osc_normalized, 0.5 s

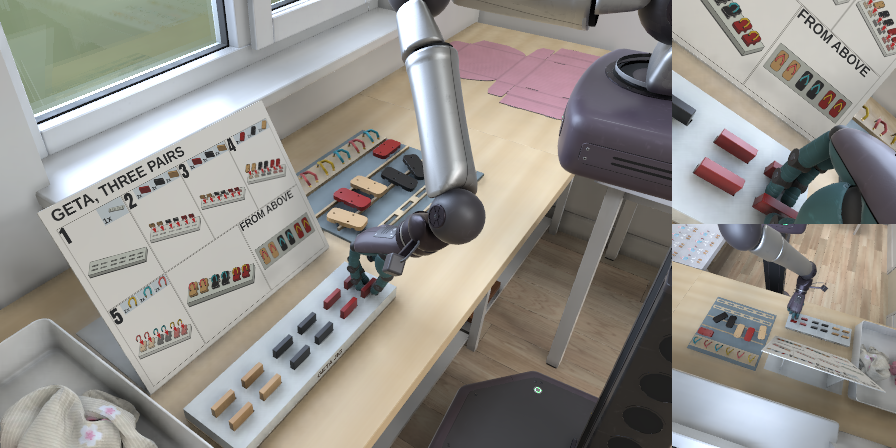R 370 226 43, 8 -2 -100, 99 -13 8, 10, tips 14 34 124, 24 58 126, 6 60 125, -10 42 56, -22 42 51. Base. Camera 58 839 703, 41 -67 -61, -85 -52 0

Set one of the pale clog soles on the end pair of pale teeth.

[0.198, -0.374, 0.281, 0.001, 0.039, 0.021, -0.65, 0.002, -0.213, 0.001, -0.007, 0.213, -0.002, 0.000, 0.213, 0.004, 0.001, -0.007, 0.042, -0.001, -0.009, 0.038, 0.000, 0.000, 0.000]
